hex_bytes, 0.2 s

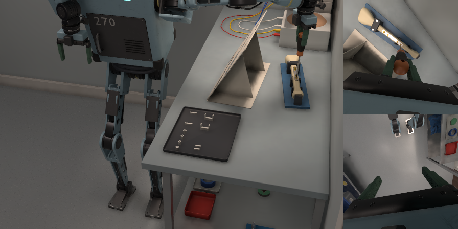R -408 857 1710, 0 100 0, 96 0 -29, 110. L 506 818 1752, 0 100 1, 27 1 -96, 31. Base. Camera 1060, -1 55 83, 100 2 0

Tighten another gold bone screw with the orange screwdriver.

80080080080080080000080881480480B7F0299CD7800800800
